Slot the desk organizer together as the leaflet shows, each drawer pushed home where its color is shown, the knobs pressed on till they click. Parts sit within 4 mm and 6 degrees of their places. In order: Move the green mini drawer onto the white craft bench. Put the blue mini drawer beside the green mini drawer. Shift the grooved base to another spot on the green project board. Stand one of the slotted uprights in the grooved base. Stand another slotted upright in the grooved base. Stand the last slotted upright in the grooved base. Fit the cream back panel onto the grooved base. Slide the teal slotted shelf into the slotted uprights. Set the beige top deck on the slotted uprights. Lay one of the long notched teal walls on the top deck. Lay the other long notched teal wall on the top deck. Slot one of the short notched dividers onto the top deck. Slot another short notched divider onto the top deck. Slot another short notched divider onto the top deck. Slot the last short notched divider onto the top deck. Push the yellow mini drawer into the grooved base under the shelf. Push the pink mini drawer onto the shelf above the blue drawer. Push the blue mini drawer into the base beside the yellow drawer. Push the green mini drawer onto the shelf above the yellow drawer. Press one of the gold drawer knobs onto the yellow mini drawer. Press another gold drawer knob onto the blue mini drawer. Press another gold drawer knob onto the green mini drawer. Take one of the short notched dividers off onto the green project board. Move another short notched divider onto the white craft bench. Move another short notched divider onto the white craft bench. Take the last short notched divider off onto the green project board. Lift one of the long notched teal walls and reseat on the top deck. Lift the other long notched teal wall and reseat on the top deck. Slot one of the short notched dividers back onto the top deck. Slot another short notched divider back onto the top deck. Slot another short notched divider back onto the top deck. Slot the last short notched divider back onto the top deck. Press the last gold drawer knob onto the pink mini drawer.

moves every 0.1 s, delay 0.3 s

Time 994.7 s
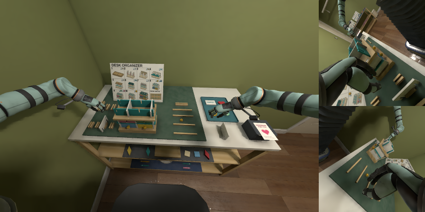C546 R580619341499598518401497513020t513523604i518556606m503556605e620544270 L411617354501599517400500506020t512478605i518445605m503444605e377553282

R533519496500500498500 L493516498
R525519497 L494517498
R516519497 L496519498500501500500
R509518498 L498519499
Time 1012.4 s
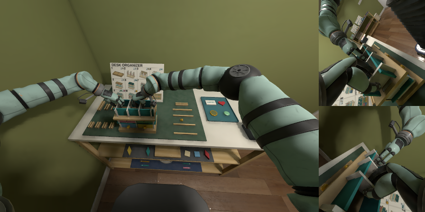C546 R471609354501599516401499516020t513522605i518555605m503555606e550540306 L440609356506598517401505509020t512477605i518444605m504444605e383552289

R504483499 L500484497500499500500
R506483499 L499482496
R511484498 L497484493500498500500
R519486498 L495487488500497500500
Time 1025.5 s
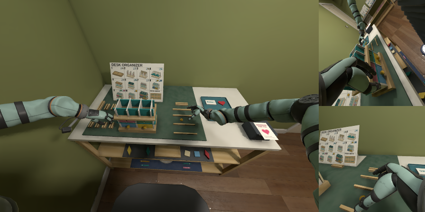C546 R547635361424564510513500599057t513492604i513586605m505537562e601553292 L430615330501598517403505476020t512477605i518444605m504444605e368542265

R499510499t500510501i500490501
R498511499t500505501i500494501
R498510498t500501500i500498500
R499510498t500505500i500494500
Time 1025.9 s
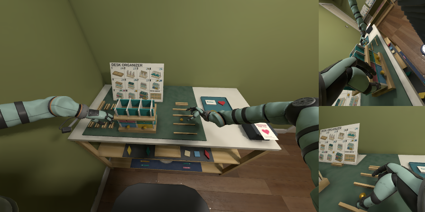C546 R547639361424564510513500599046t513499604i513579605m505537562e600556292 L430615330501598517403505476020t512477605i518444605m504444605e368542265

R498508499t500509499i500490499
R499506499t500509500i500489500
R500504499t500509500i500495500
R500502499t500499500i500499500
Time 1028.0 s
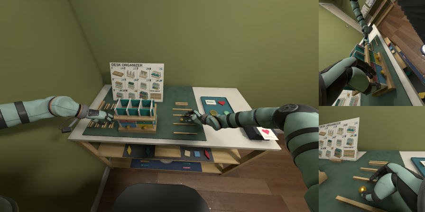C546 R545647361424564510513500599021t513516604i513562605m505536563e597563293 L430615330501598517403505476020t512477605i518444605m504444605e368542265

R498503499
R497503499
R497503499
R497503499501500501500
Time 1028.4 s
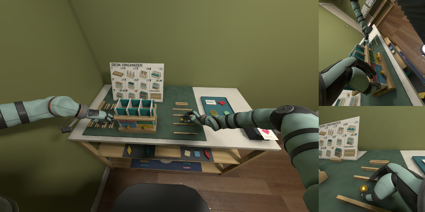C546 R544648361423564510513500599021t513516604i513562605m505536563e596565293 L430615330501598517403505476020t512477605i518444605m504444605e368542265

R497502499
R497502499
R497503499
R496503500
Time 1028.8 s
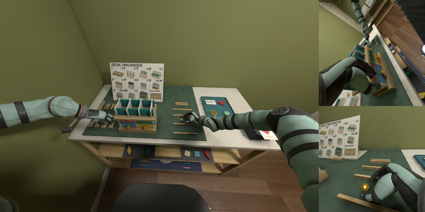C546 R542650361423563510513499599021t513516604i513562605m505536563e595567294 L430615330501598517403505476020t512477605i518444605m504444605e368542265

R496502500
R498501500500501500500
R498500499
R498500499
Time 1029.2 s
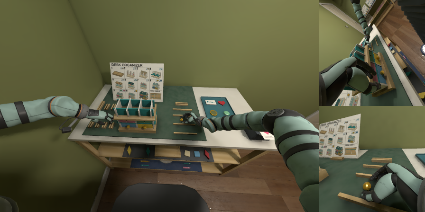C546 R541652361423563510513499599021t513516604i513562605m505536563e594569294 L430615330501598517403505476020t512477605i518444605m504444605e368542265

hold
R500499498
hold
hold
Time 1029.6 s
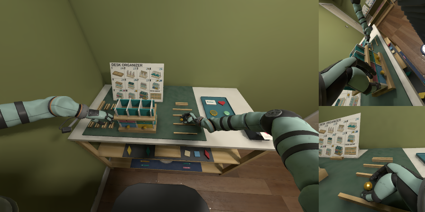C546 R540653362423563511513499599021t513516604i513562605m505536563e593570294 L430615330501598517403505476020t512477605i518444605m504444605e368542265

Rt500502500i500498500
Rm500500499
R500499499t500506499i501494499m500500498
Rt500510498i501491498m500500497
Rt500499500i500501500m500500501
Rt500501500i500499500m500500501
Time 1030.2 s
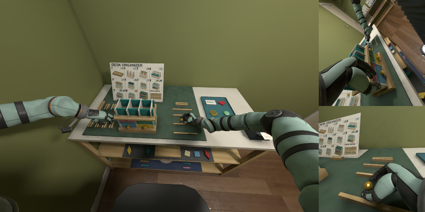C546 R540653361423563511513499599018t513518604i513560605m505536562e593570294 L430615330501598517403505476020t512477605i518444605m504444605e368542265

Rt499497501i499503501m500500502
Rt500502500i500498500m500501500
Rt499499501i499501501
Rt500504500i500497500
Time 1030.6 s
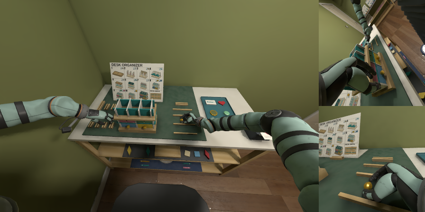C546 R540653361423563511513499599013t513521604i514557605m505536562e593570294 L430615330501598517403505476020t512477605i518444605m504444605e368542265

Ri500496500m500500501
Rt500505500i500495500
Rt500504500i500496500
Rt500501500i500498500
Rt501505498i501495498m500500498
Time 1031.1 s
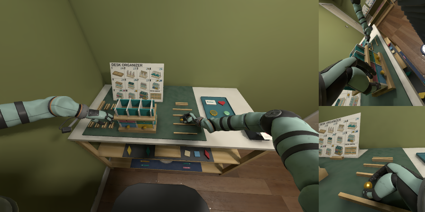C546 R540653361423563511513499599010t513524604i513555605m505537562e593570294 L430615330501598517403505476020t512477605i518444605m504444605e368542265

Rt500508497i501491497m500500497
Ri501492497
Rt501509498i501492498m500500497
hold
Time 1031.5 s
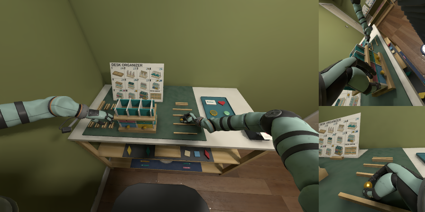C546 R540653361423563511513499599008t513525604i513554605m505537562e593570294 L430615330501598517403505476020t512477605i518444605m504444605e368542265

Rm500500497
hold
hold
R500497499m500500498
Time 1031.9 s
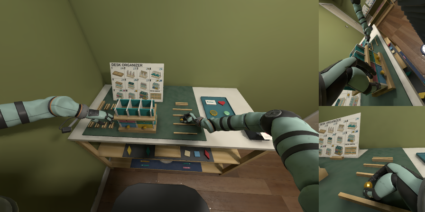C546 R540653361423563511513499599007t513525604i513553605m505537559e593570294 L430615330501598517403505476020t512477605i518444605m504444605e368542265

R501495499
R501493499
R500493499m500500498
R500493499
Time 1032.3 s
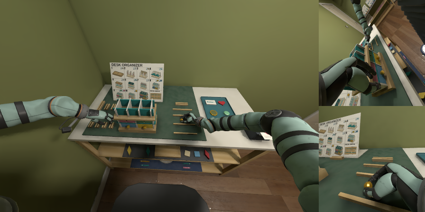C546 R540653361423563511513499599007t513526604i513553605m505537556e593570294 L430615330501598517403505476020t512477605i518444605m504444605e368542265

R500494499
R500496499
hold
hold
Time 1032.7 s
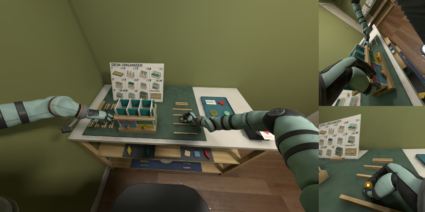C546 R540651361423563511514499599007t513526604i513553605m505537554e594568294 L430615330501598517403505476020t512477605i518444605m504444605e368542265

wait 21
R501496498
R501493498
R500490499500500501500
R500488499499500502500
R500487499498501504500
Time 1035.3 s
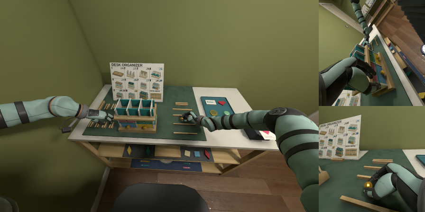C546 R540650361423563511513499599007t513526604i513553605m505537554e594567294 L430615330501598517403505476020t512477605i518444605m504444605e368542265

R499487499497502505500
R499488499497502507500
R499490499496503509500
R498492498495503511500
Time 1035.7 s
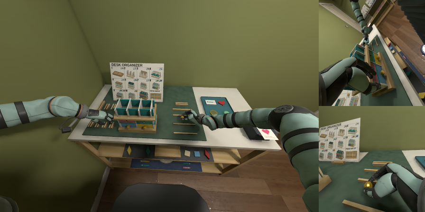C546 R540646361421561511514501599007t513526604i513553605m505537554e596565294 L430615330501598517403505476020t512477605i518444605m504444605e368542265

R498492498495503511500
R498492498494504511500
R498493498494504511500
R498494497495504511500
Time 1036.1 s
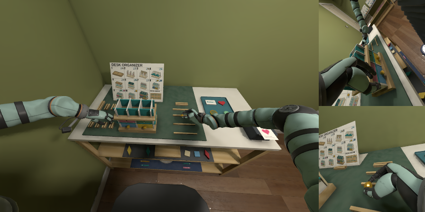C546 R539641361414550511518509598007t513526604i513553605m505537554e598564293 L430615330501598517403505476020t512477605i518444605m504444605e368542265

R498494497495504511500
R497494497494503511500
R497495497494503511500
R497496496494504511500
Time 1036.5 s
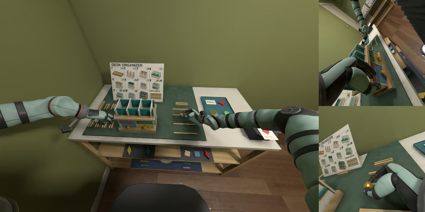C546 R538639361408538512521520596007t513526604i513553605m505537554e599565292 L430615330501598517403505476020t512477605i518444605m504444605e368542265

R496496495494503511500
R496496495494503511500e498503500
R497496496494503511500
R496496496494503511500
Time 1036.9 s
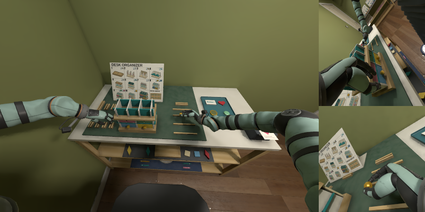C546 R536636360403521515521533592007t513526604i513553605m505537554e599567291 L430615330501598517403505476020t512477605i518444605m504444605e368542265

R496496496494503511500
R496497496493503511500
R496497495493503511500
R495496495494503511500
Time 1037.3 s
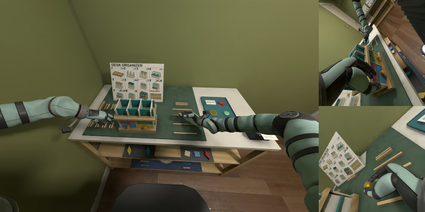C546 R534635359402506518519545587007t513526604i513553605m505537554e599569291 L430615330501598517403505476020t512477605i518444605m504444605e368543265

R495497495494503510500
R495497494493503510500
R494497495493502511500
R494497495493502511500
